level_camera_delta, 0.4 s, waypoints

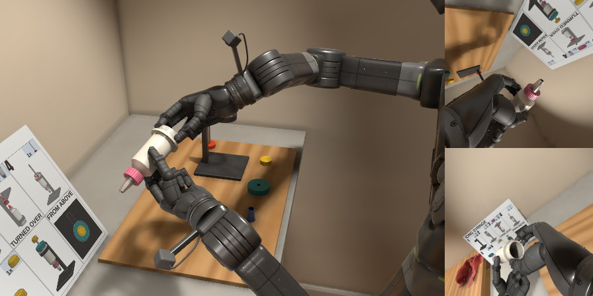R -100 410 770, -55 39 -74, -70 27 66, 37, tips 15 20 124, 24 73 125, 6 71 125, -10 42 56, -22 42 51. L -131 434 722, -50 -65 57, 29 -75 -59, 39, tips 15 -19 124, 24 -73 126, 6 -73 126, -10 -43 56, -22 -42 51. Base. Camera 700, 0 49 87, 100 1 0

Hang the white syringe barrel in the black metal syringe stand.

R500500500500500500485t503532490i498484496m500486495r500500500l500500500 L500500500500500500506t500503500i500496500m500495500r500500500l500500500 B500500500
